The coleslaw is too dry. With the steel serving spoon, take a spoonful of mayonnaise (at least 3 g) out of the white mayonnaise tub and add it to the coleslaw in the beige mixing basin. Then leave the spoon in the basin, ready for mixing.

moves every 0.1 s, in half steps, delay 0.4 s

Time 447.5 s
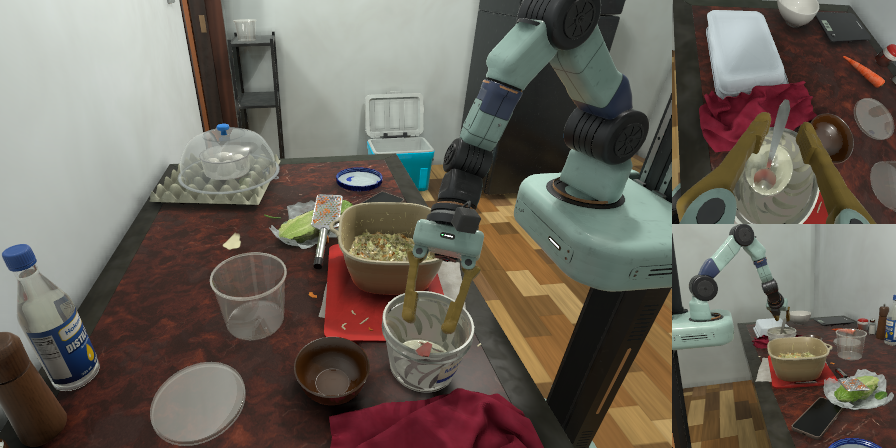C531 R526596345471569434408499539034e567511393

R489526476
R491518482
R496508492
R500502498
hold
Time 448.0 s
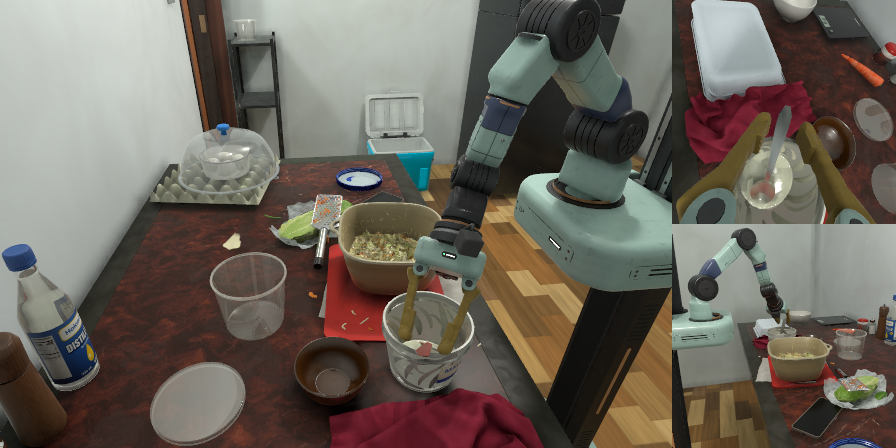C531 R524601340466570437410494543034e565514387

R500500500
hold
R500500500500500500466
hold
hold
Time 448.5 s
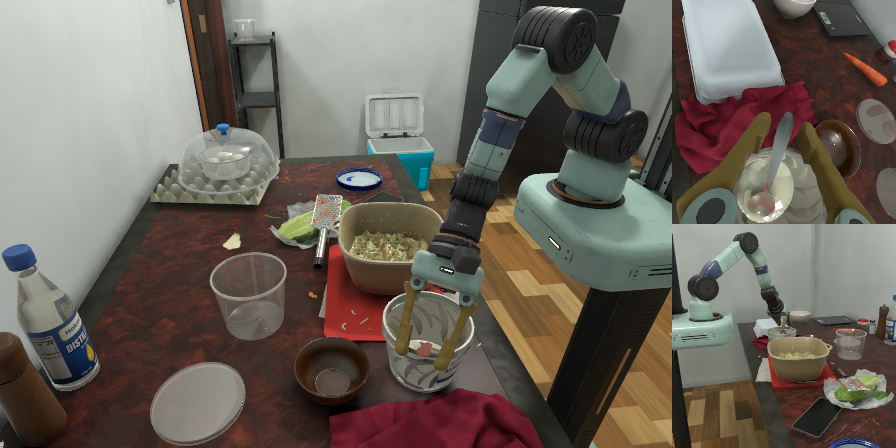C531 R523604338465570438410494543034e564517385

hold
hold
hold
hold
hold
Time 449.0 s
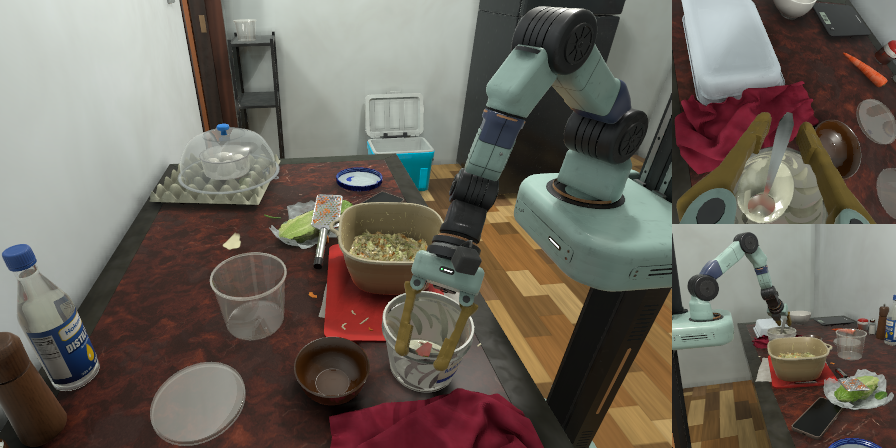C531 R523604338465570438410494543028e564517385

hold
hold
hold
hold
hold
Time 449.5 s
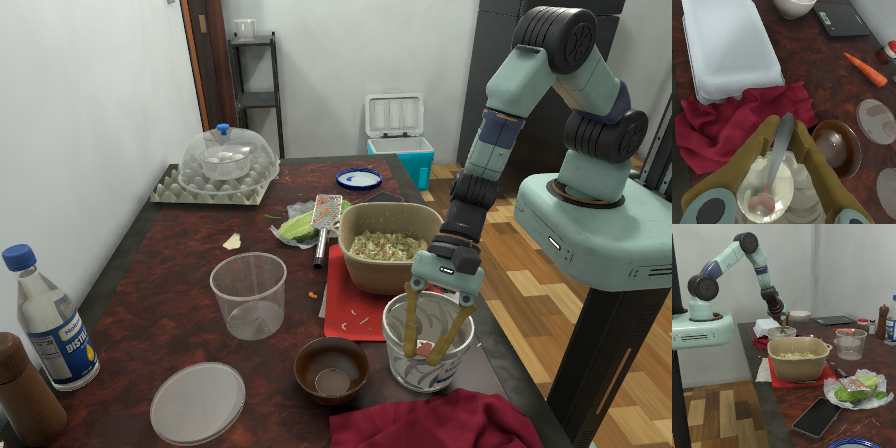C531 R523604338465570438410494543012e564517385

hold
hold
hold
hold
hold
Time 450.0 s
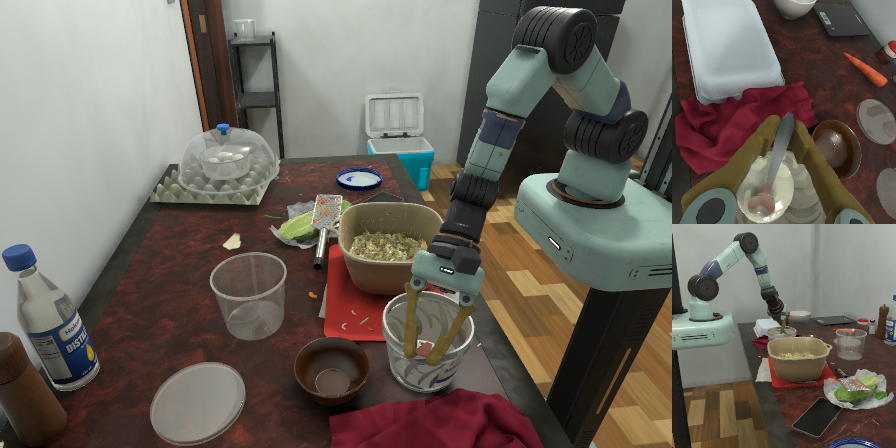C531 R523604338465570438410494543012e564517385

hold
hold
hold
hold
hold
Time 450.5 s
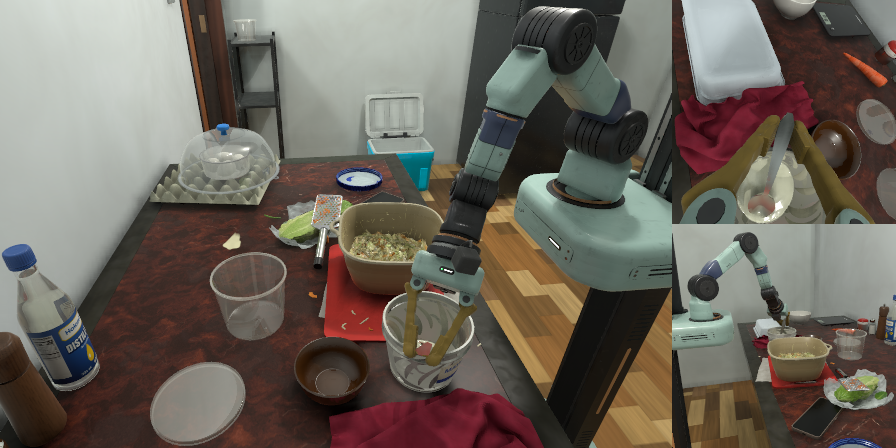C531 R523604338465570438410494543012e564517385

hold
hold
hold
hold
hold
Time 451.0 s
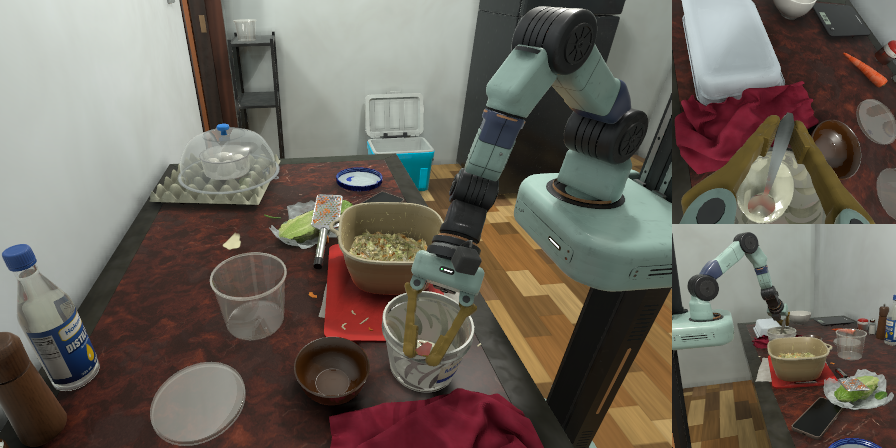C531 R523604338465570438410494543012e564517385

hold
hold
hold
hold
hold
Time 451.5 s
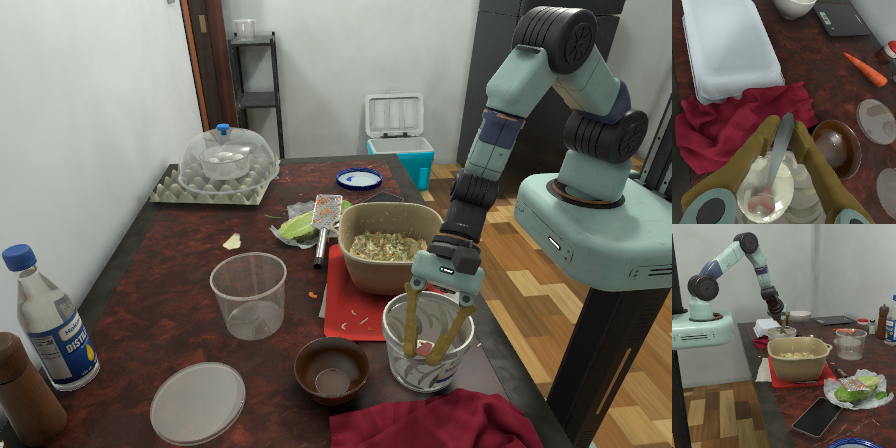C531 R523604338465570438410494543012e564517385

hold
hold
hold
hold
hold
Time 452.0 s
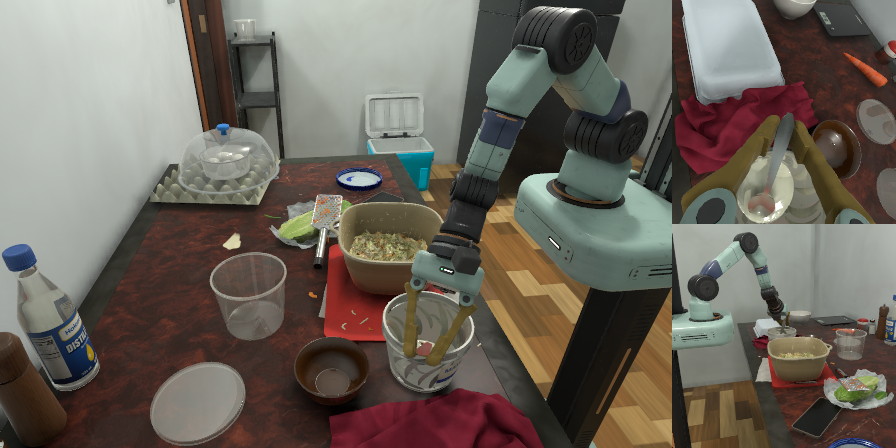C531 R523604338465570438410494543012e564517385

hold
hold
hold
hold
hold
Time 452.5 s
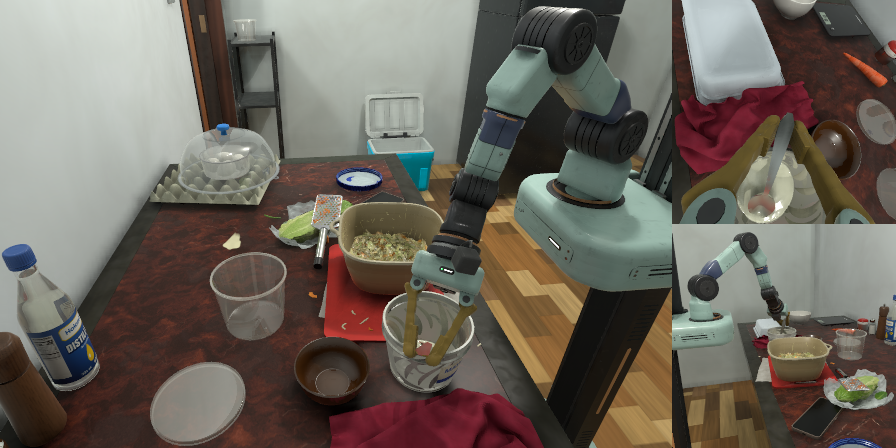C531 R523604338465570438410494543012e564517385

hold
R490484494
R477470487500502500500
R467470487502510496500
R462476493504520492500
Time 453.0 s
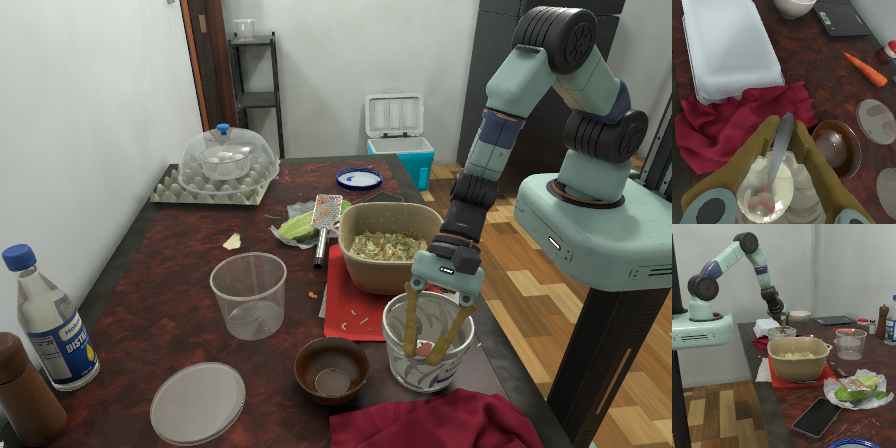C531 R523604338465570438410494543012e564517385

R460482504506528490500
R460486510508534490500
R462486513506536494500
R465484517504538496500
R471482521504538498500
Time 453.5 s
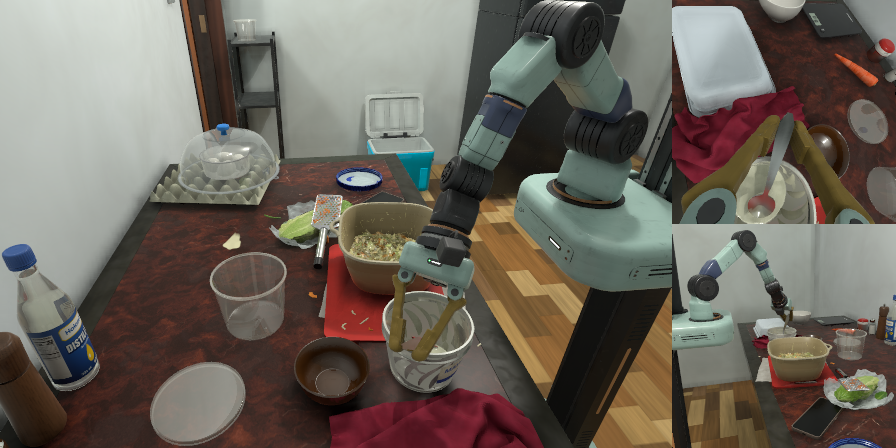C531 R517598336463572441413496549012e565515385

R473480523504538500500
R475480523502536502500
R477484523500536504500
R477494527500536506500
R477504529498538506500
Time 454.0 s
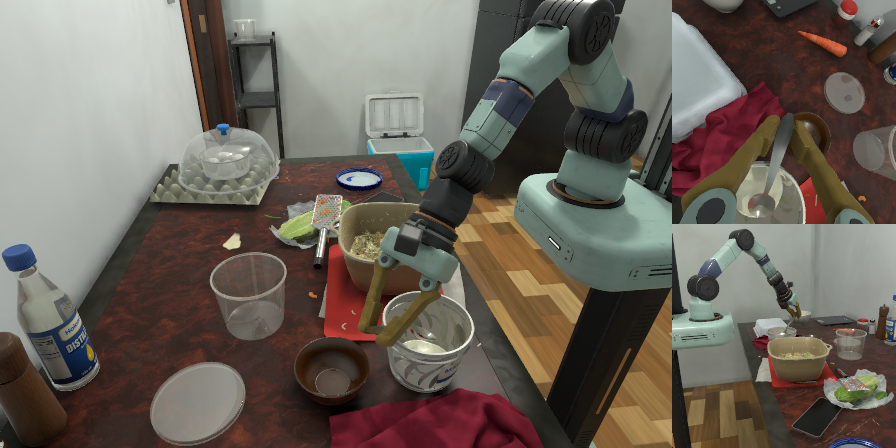C531 R508595340452577459433498575012e568514384

R481508531498538508500
R485508535498536508500
R491508538496536510500
R497508538494536512500
R501504538493534514500
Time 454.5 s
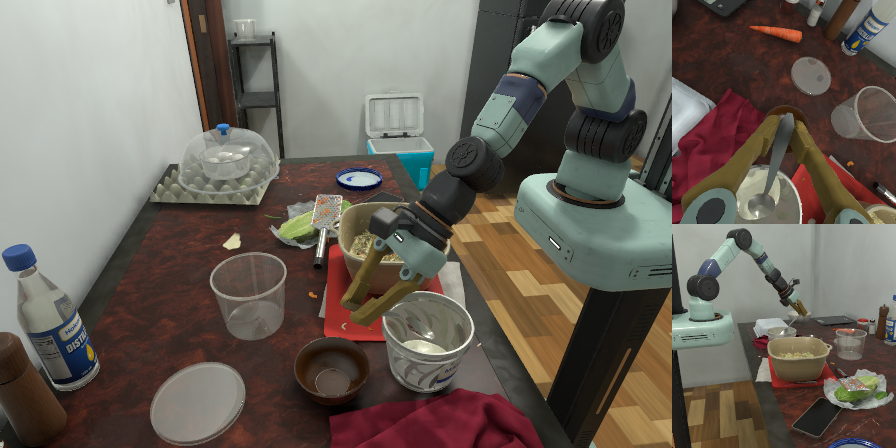C531 R502592347439576478462496592012e569514382

R503504538493530514500
R505504530493524514500
R505502522494518510500
R504500512496510506500
hold
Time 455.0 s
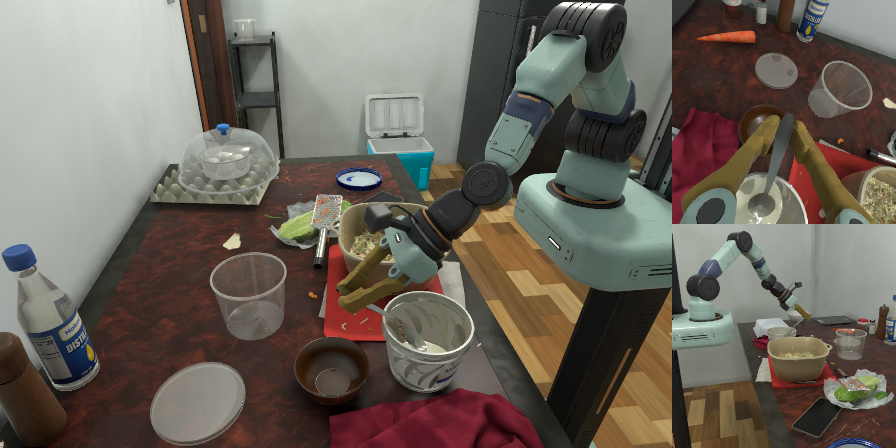C531 R500594356427568497494498600012e569515379

hold
hold
hold
hold
hold
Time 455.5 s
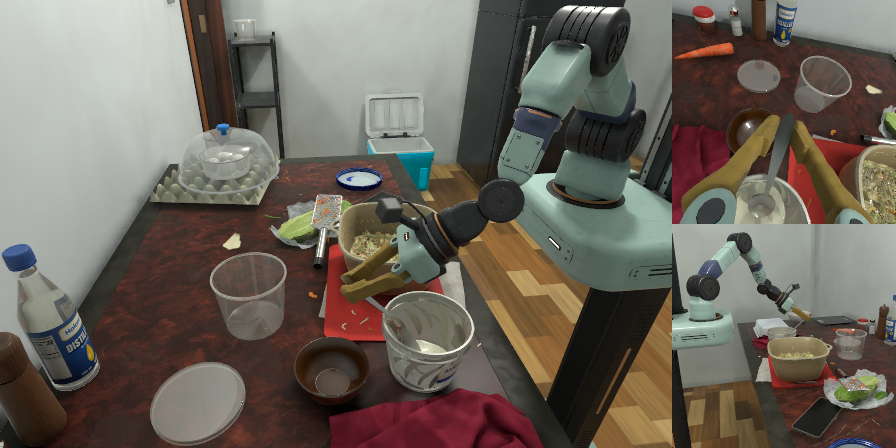C531 R501594361422562504507503600012e569516378

hold
hold
hold
hold
hold
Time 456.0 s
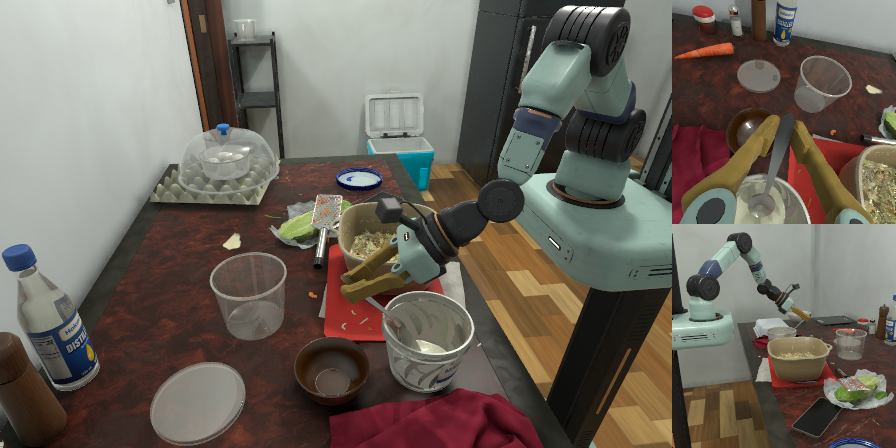C531 R501594361422562504507503600012e569516378

hold
R506510498502498502500
R514520495502496506500
R516524495502496506500
R512520498
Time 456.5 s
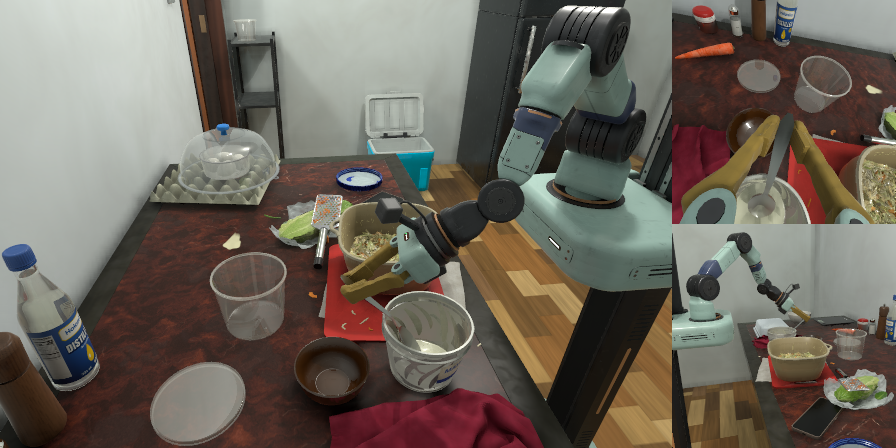C531 R501594361422562504507503600012e569516378

R496516500500500492500
R480514505499500480500
R472518505499500474500
R470520503497500472500
R474520501497500472500
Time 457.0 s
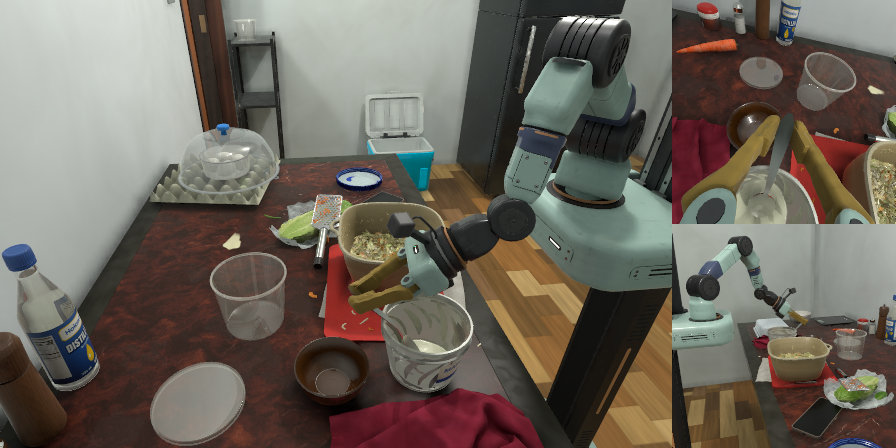C531 R503599360419559503505501600012e569519375

R478518499497498474500
R494516498499498476500
R508514498499500480500
R516514499499500482500
R518514499499500484500
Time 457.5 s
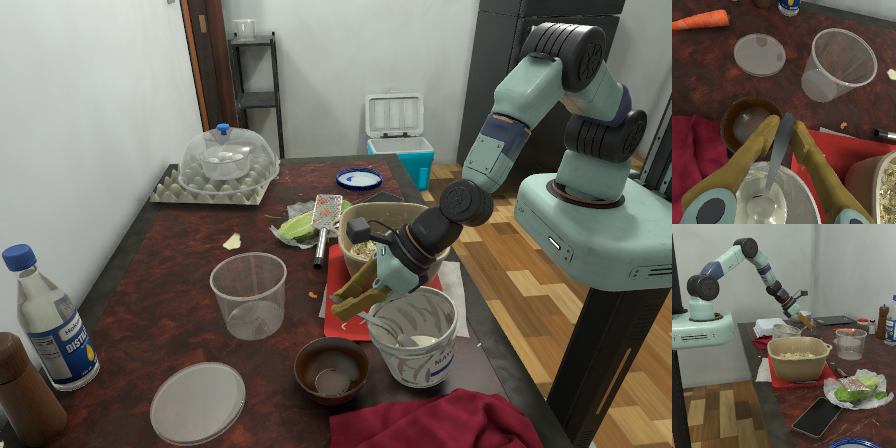C531 R497604361435576503506502600013e563521379

R518512499499500484500
R518510499499500486500
R514508499498498490500
R510506502500500492500
R498502504500502490500
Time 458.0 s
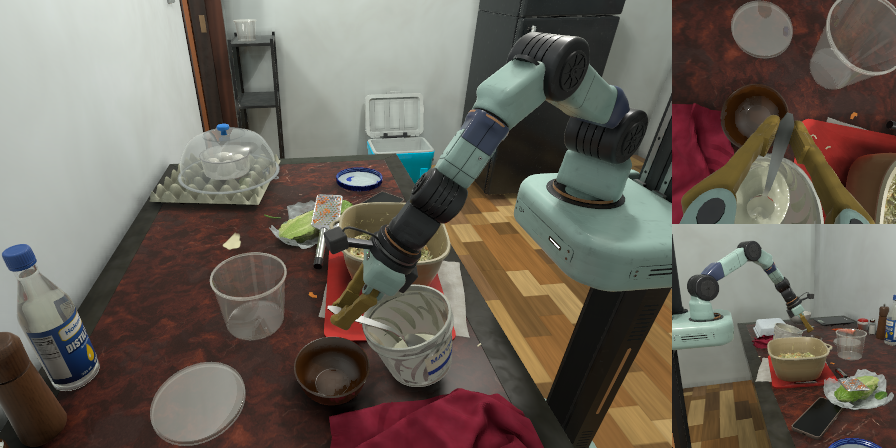C531 R498608361450586501506502600013e561523380

R490502502499500484500
R488502500499500480500
R490502498499500480500
R490498500497498484500
R494496500498498490500
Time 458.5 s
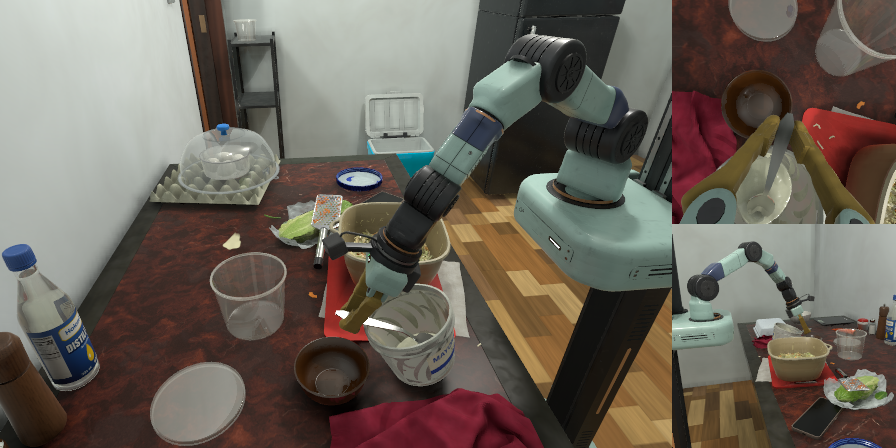C531 R501609361458591501506502600013e560524381

R502494500500500494500
R508494500
R512496500500500496500
R512498502500500496500
R504498506500506494500
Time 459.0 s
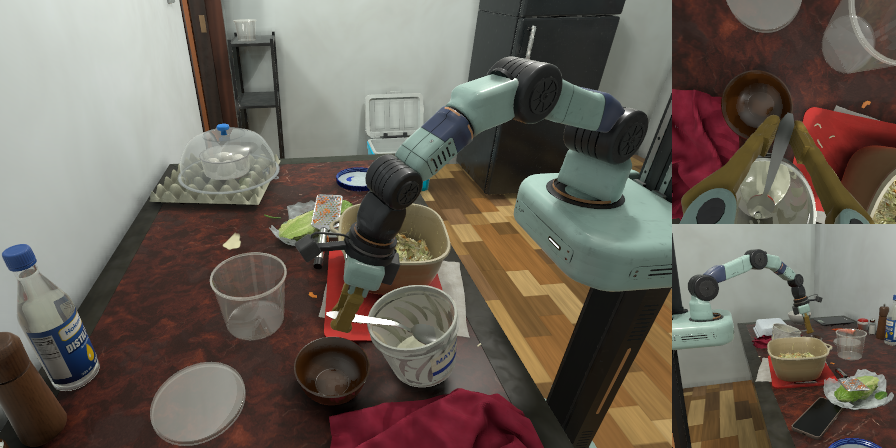C531 R498609361473596499506503600013e556531382

R498496512500514490500
R501494522498520490500
R505494528498526492500
R511492530500530492500
R513492528500530492500
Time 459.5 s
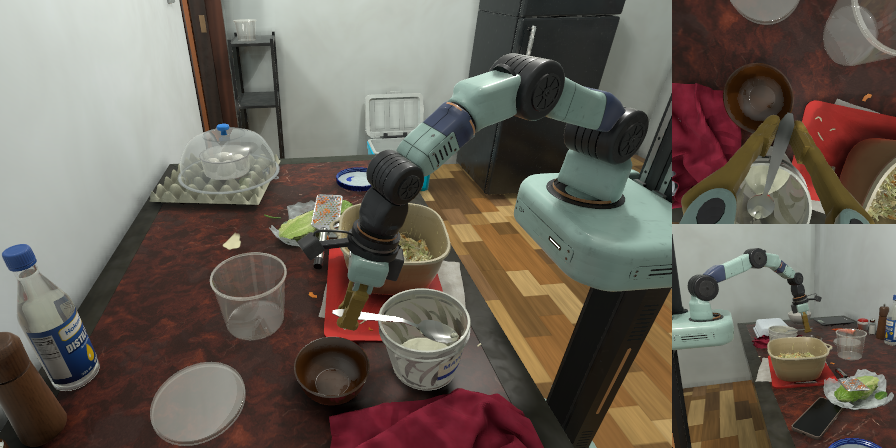C531 R500608361477597499508502600013e556530382

R511496516500518496500
R504500506
hold
hold
hold
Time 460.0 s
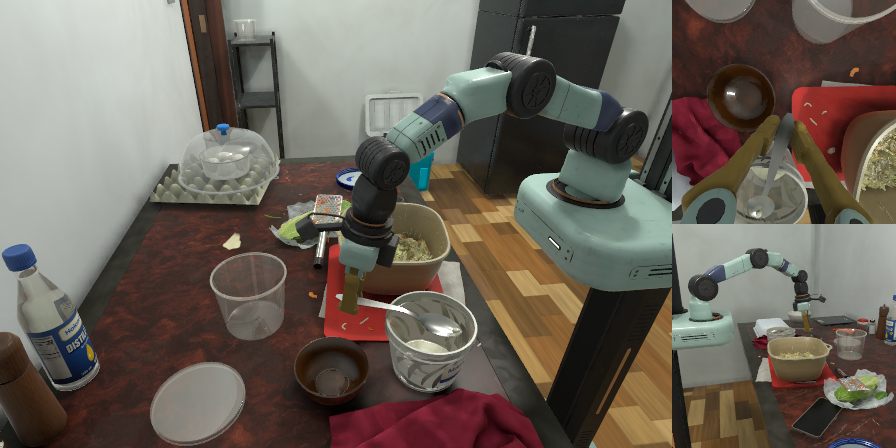C531 R502606368485599502531503595013e555530385

hold
hold
hold
hold
hold
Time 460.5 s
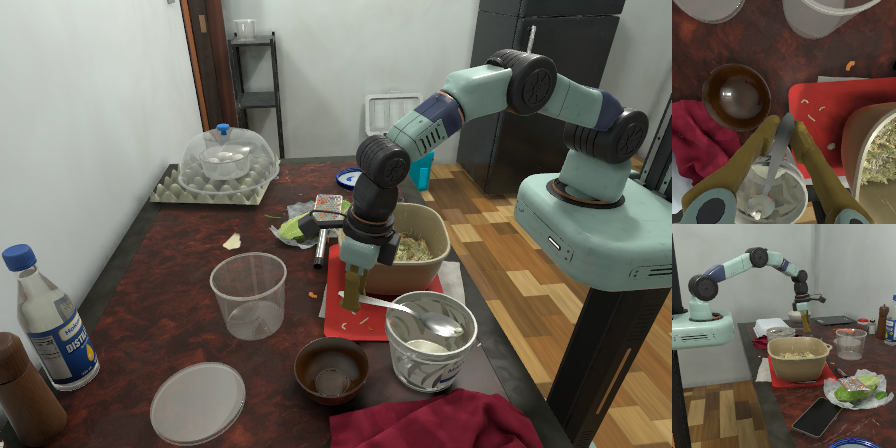C531 R503606368485599503534503594013e555529385

R492494512498506496500
R487490525496514494500
R483486537494520492500
R484482549496526492500
R488480556496530494500
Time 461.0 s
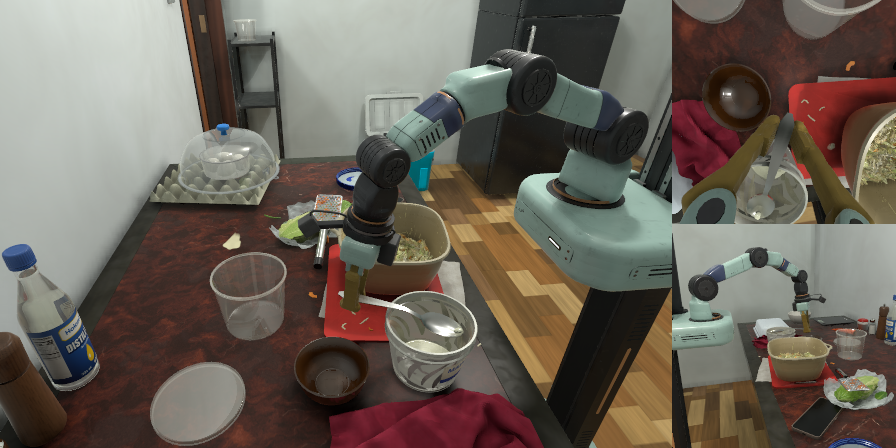C531 R503606368485599503534503594013e555529385

R496480560498534496500
R506482560498536496500
R514484563500536498500
R519486569502534498500
R521488573502530498500
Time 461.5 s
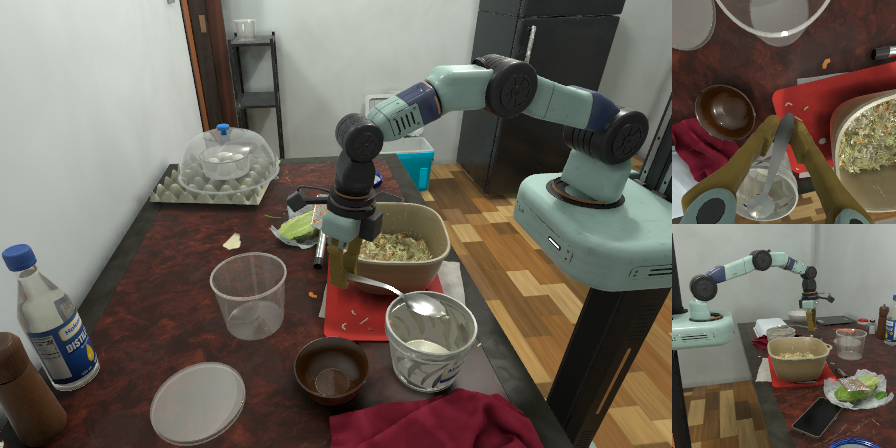C531 R499602380492600500554505584013e552530393

R521492571500526498500
R521494569500522498500
R521496567502518500500
R521498565502516500500
R518498563502514498500
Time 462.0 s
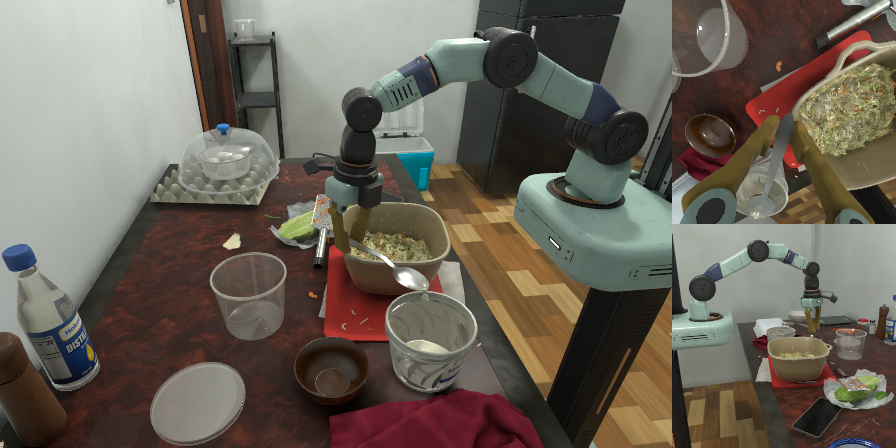C531 R503598398493600501577505563013e555522402

R518498561502514498500
R518500559502514500500
R516500559502512500500
R516498559502512500500
R516498559502512500500
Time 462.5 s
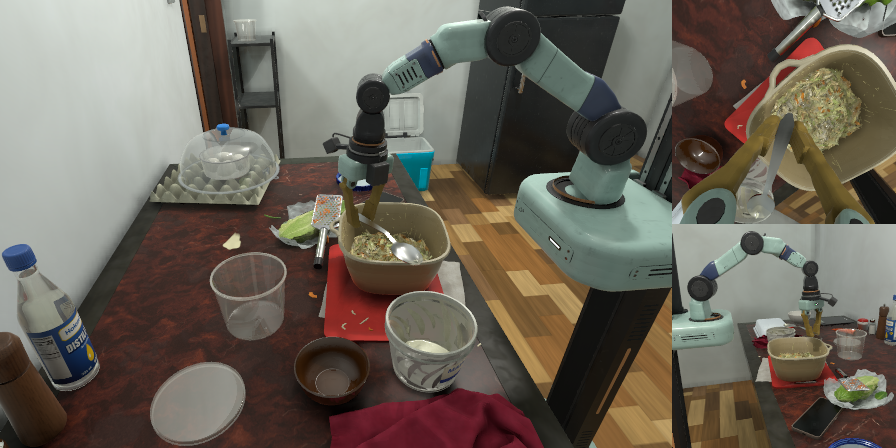C531 R508597414494600502586505551013e558518409

R516498559504512500500
R516498559504512500500
R514498557506512502500
R512496556508512502500
R508494554512512504500
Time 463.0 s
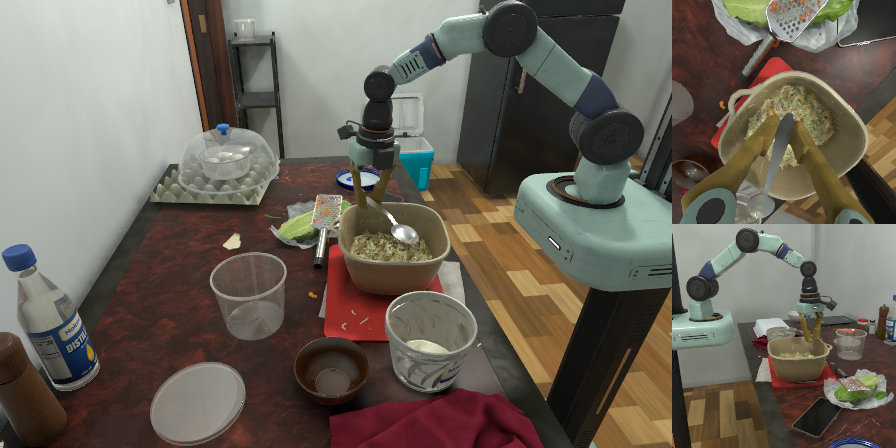C531 R513597430494600503591505540013e561516416

R504492552516510505500
R502492540516508503500
R501494526512506504500
R499496514
hold
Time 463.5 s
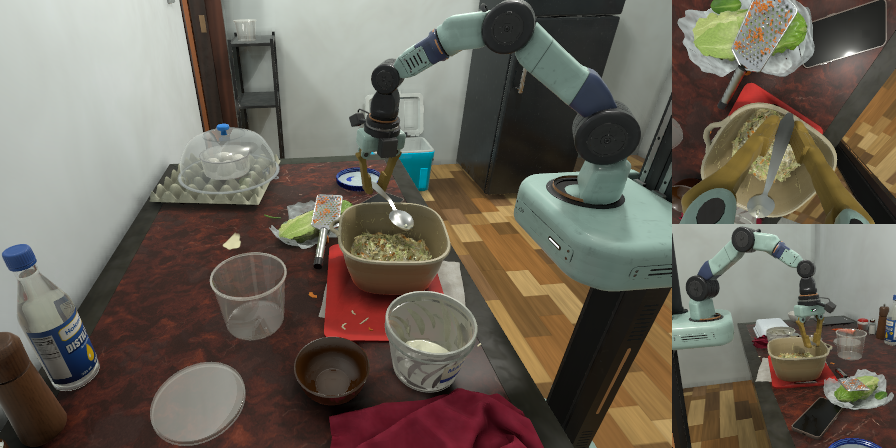C531 R516596445493599509595504530013e563516421

R500500500502500500500
hold
hold
hold
hold
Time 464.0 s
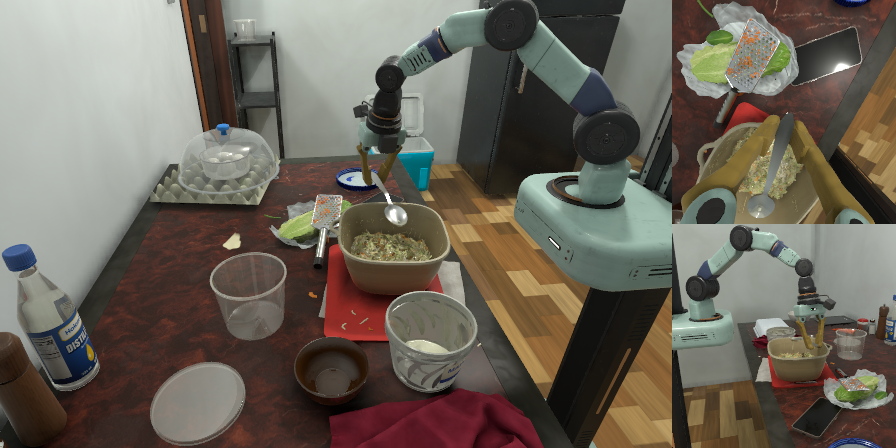C531 R516595452491598518596504526013e564515422

hold
R496492502508500502500
R494486504518500503500
R492478502528502507500
R490474500534502509500
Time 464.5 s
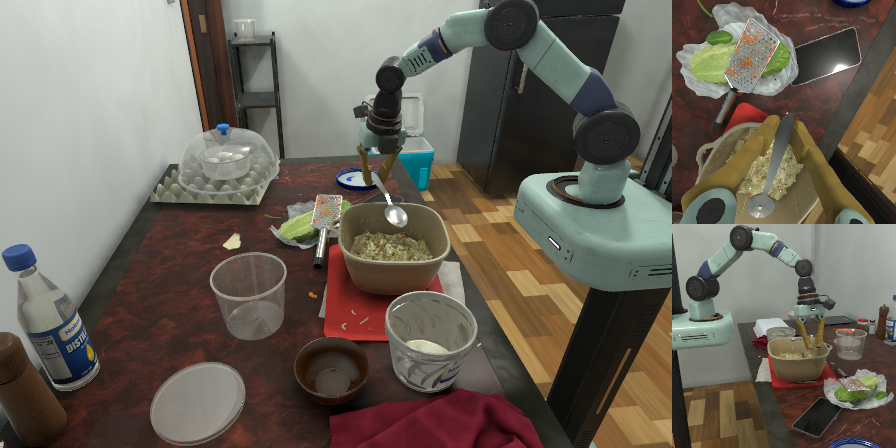C531 R517595452491598519596504526013e564515421

R490472496536502509500
R490474494536502509500
R492476492536500509500
R492478490536500509500
R493480486536502509500
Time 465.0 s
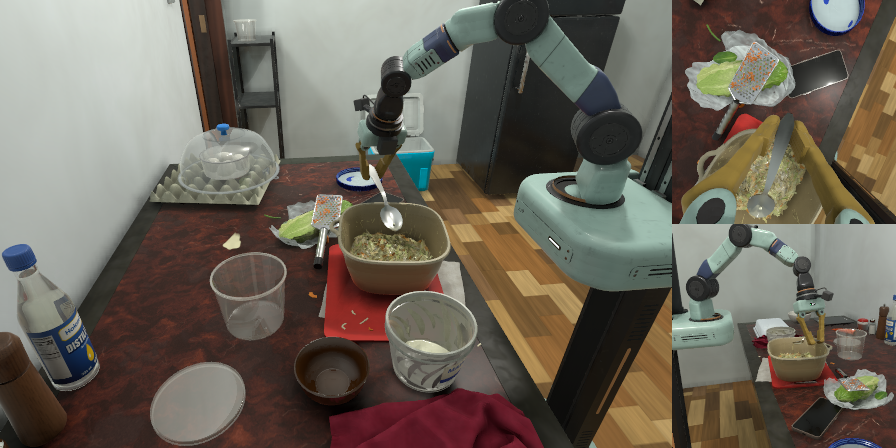C531 R515591452487592537597503526012e565512416

R493482482536502509500
R493484480538502509500
R493488478538502511500
R493496476536502511500
R495506474534500509500
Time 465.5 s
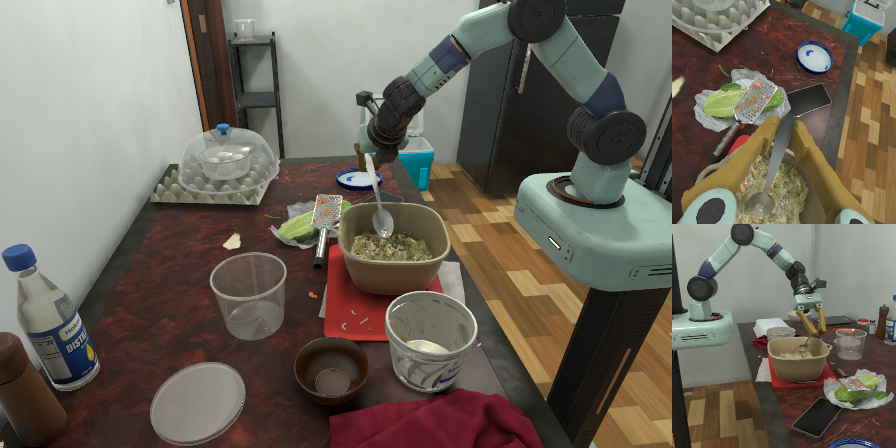C531 R513584450481573566597502526012e564511407

R497524478526500507500
R501538482518500503500
R507532468512500502500
R510512452508500502500
R512482448508500502500
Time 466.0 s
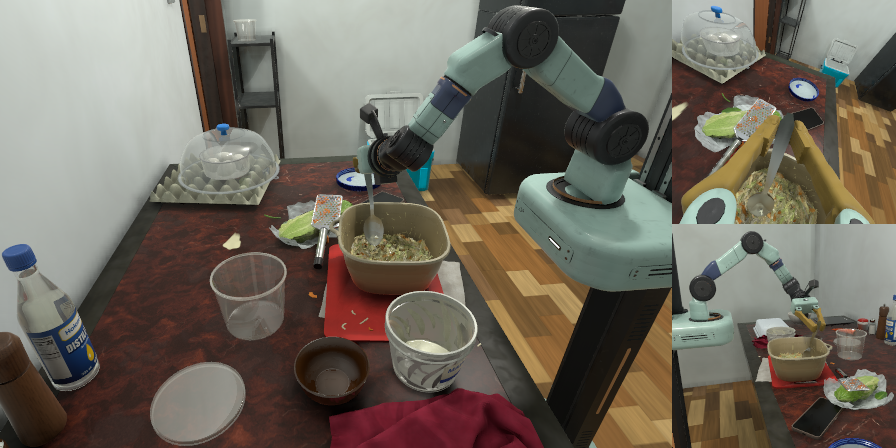C531 R511582443477544587597501525013e558518398

R512458455508502502500
R507446476
R502446494498500500500
R500456504496500498500
R500468506496500498500
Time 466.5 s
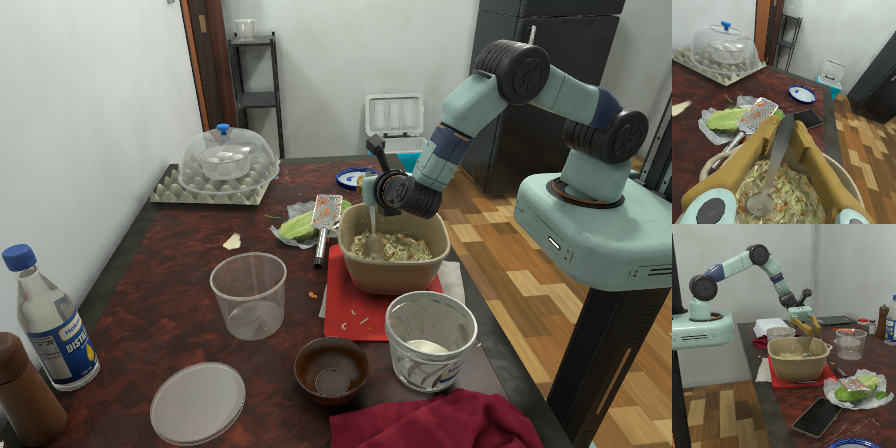C531 R512587433476532592597500526012e555526389

R500482504
hold
hold
hold
hold
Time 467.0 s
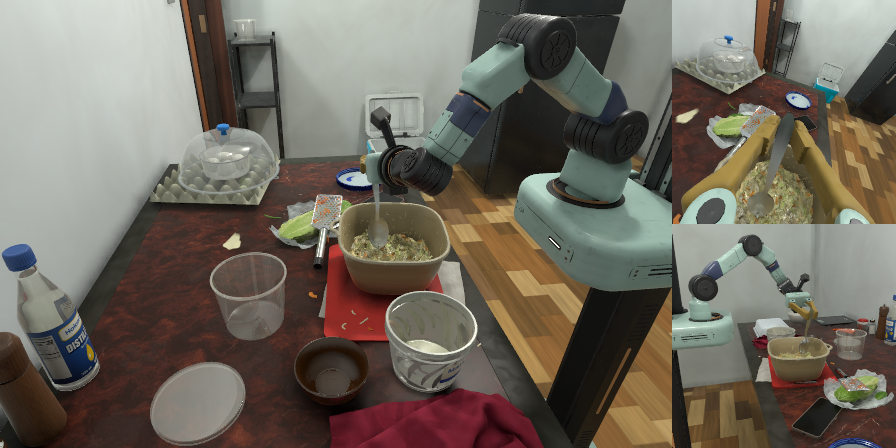C531 R513575431476533591597500525013e560518389

hold
hold
hold
hold
hold
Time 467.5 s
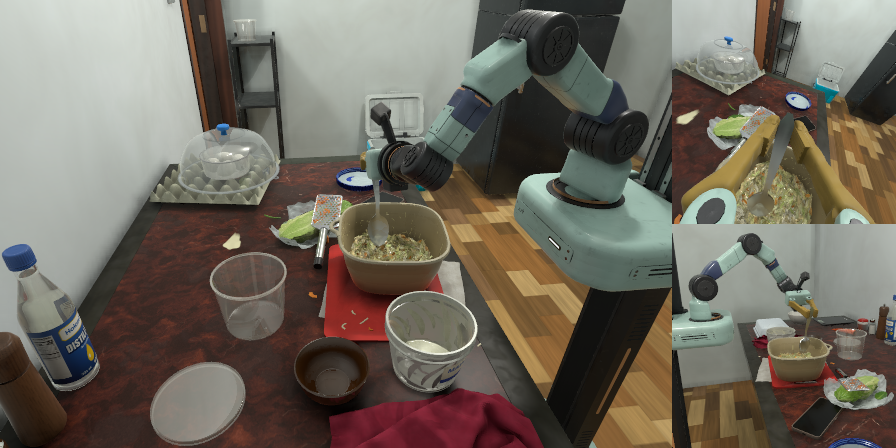C531 R513574431476533591597500525013e561518389

R500484496494494498500
R498468490488486496500
R499456480484480497500
R501454466484476495500
R502464442486474495500
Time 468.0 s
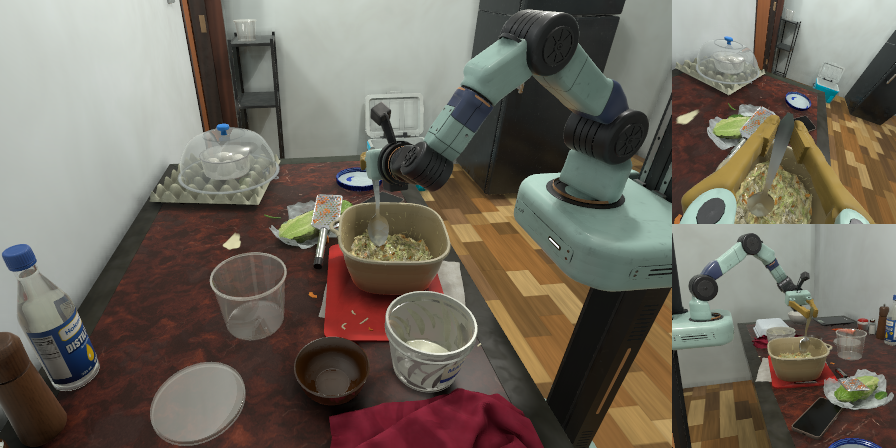C531 R513574431476533591597500525013e561518389

R501476422492472496500
R502488408496474498500
R504496404496476498500
R504500402496476498500
R506502400498476498500
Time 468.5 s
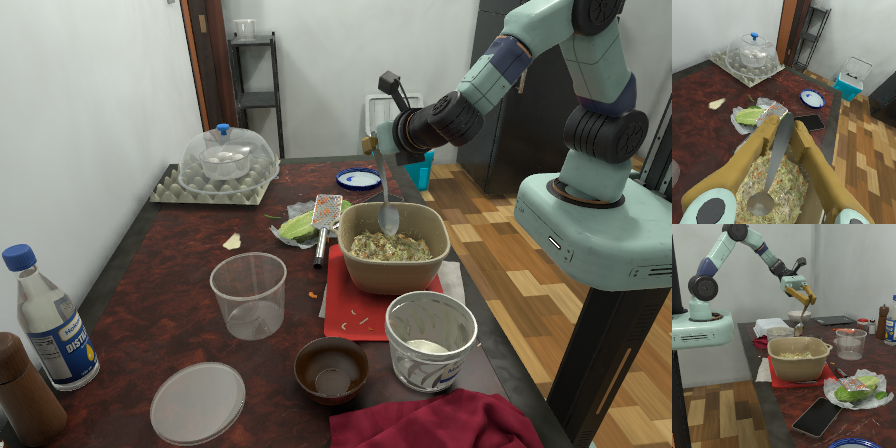C531 R513563420459546579589501546012e575505391

R506504398498476500500
R504510398498476498500
R498526404496474496500
R491546416494472494500
R482570445492474492500
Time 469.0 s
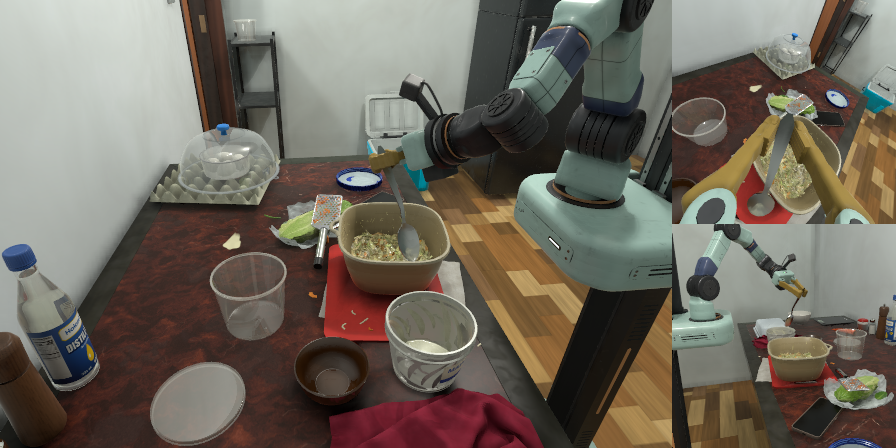C531 R514562397445548568578501563012e579506385

R475588475490476488500
R470598493489478486500
R472598501490480488500
R478580501492484490500
R486558501494488492500
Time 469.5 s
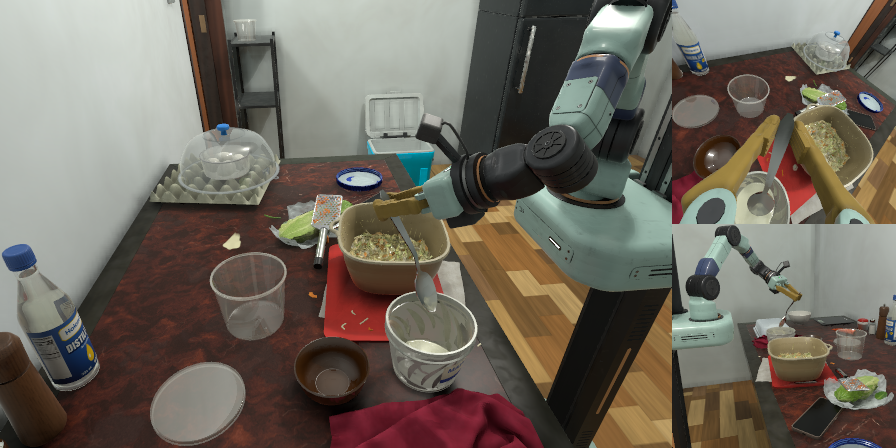C531 R513571374433552552562501579013e578511376

R492532500496494494500
hold
hold
hold
hold
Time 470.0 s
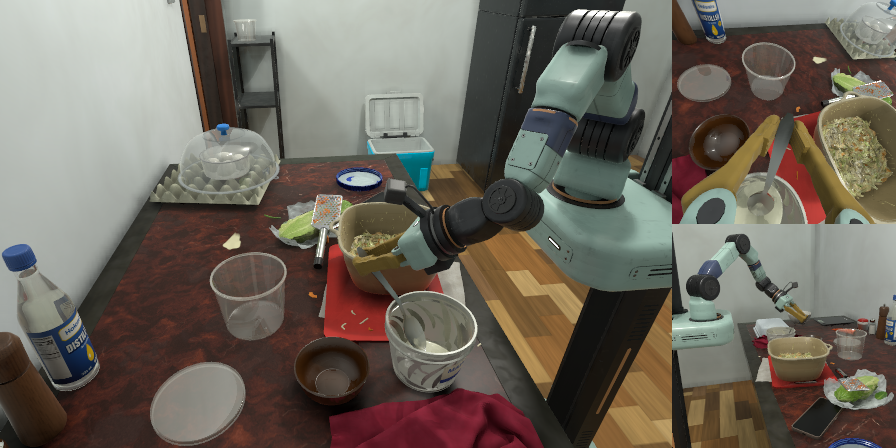C531 R506593374431562537549502587013e571517375

hold
hold
hold
hold
hold
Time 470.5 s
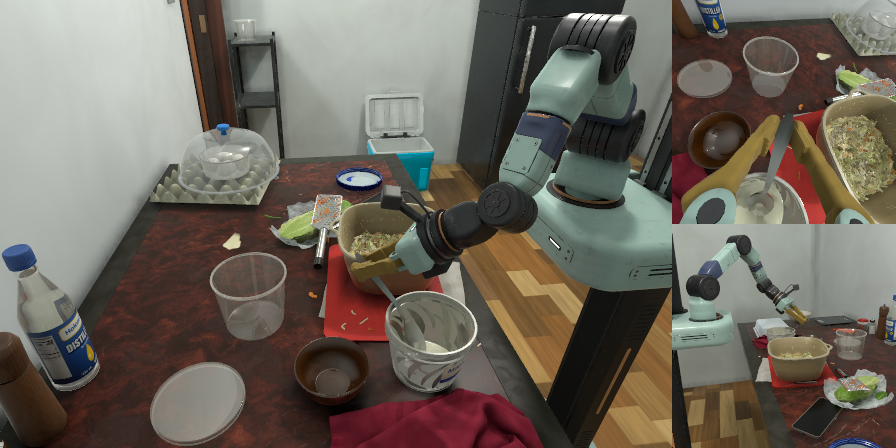C531 R506594374431563536548503587013e570518375

hold
hold
hold
R500502492504490510500
R501506484509484516500
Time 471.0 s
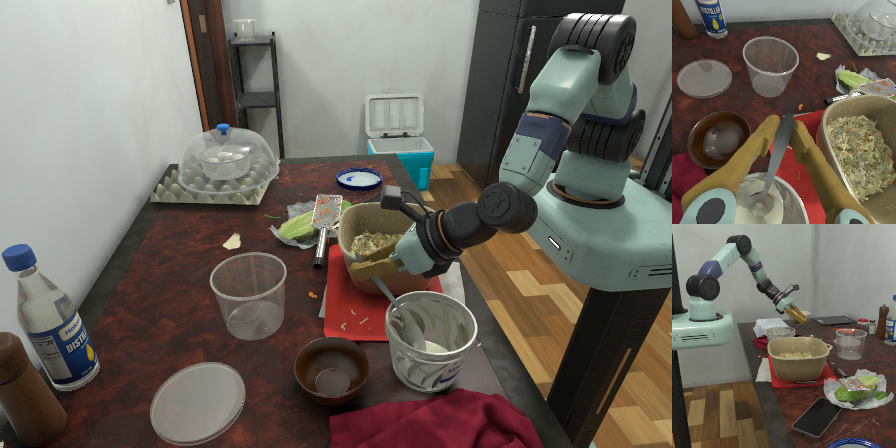C531 R506594374431563536548503587013e570518375

R502510488504488510500
R498514496498494500500
R486520509493498486500
R475522515489500476500
R471522517485500475500
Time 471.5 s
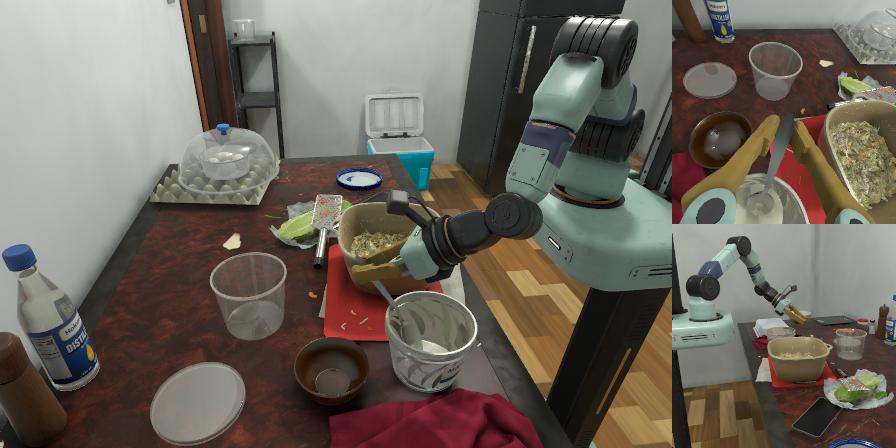C531 R506595372426558534543502590013e570519373

R472522513487500476500
R482518509491500482500
R492512502494500488500
R502512500494500488500
R506514498491500486500
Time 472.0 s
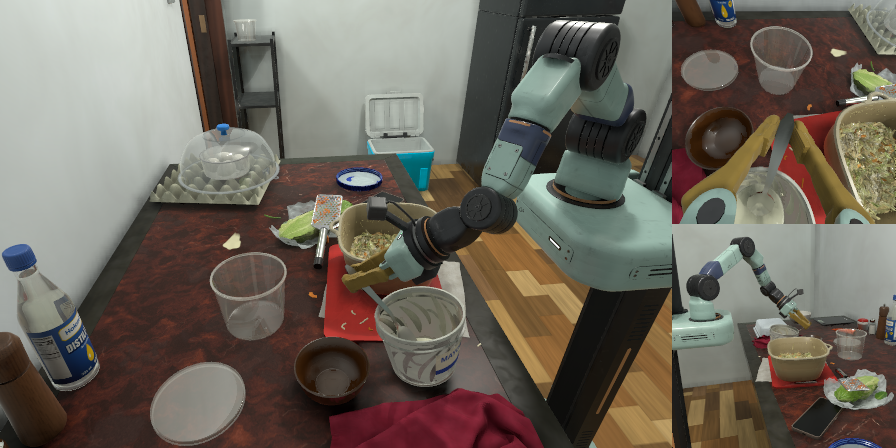C531 R502600374433569528541504591013e566520377

R510514496491500484500
R512516494491500484500
R514516493491500484500
R516514491491500484500
R518512491493500484500
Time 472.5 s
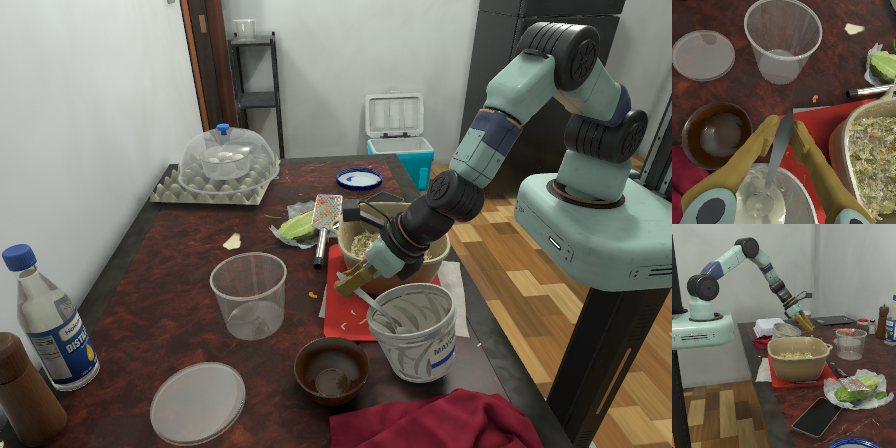C531 R500604375444579522542505591013e563521380

R516512493493500486500
R506508500491500486500
R494504504491500484500
R488502504491500482500
R488500506491500482500
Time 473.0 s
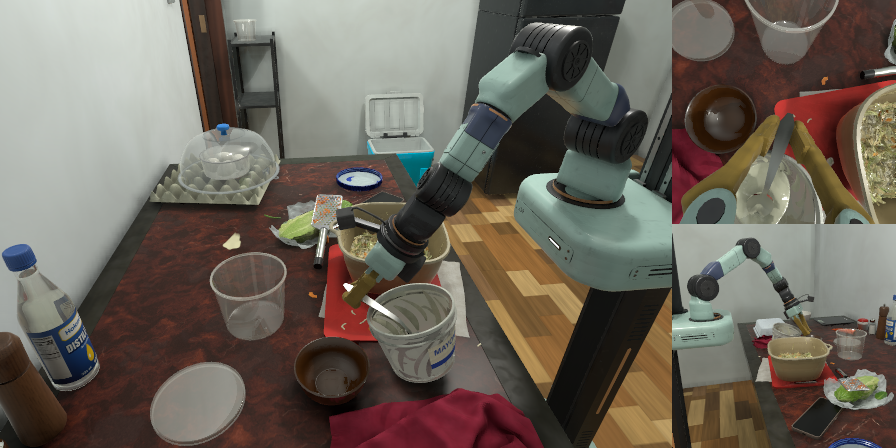C531 R504608373456588516543505590013e562521382

R494500504491500484500
R498498500494498488500
R504496498496498492500
R510494496
R512496494498500498500
